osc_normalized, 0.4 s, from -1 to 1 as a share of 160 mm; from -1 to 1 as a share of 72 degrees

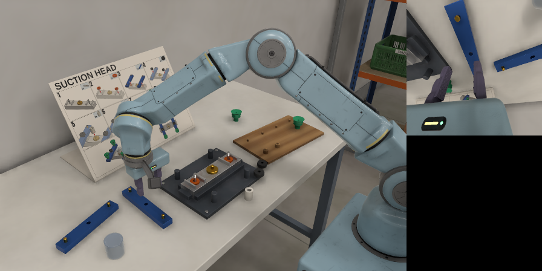R 555 348 933, 0 0 -100, 9 100 0, 44. Base. Camera -38 772 1535, 57 -63 -53, -74 -67 0

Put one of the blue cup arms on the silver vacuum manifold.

[0.013, 0.052, -0.118, -0.001, 0.005, 0.024, -0.22, 0.000, 0.000, 0.000]
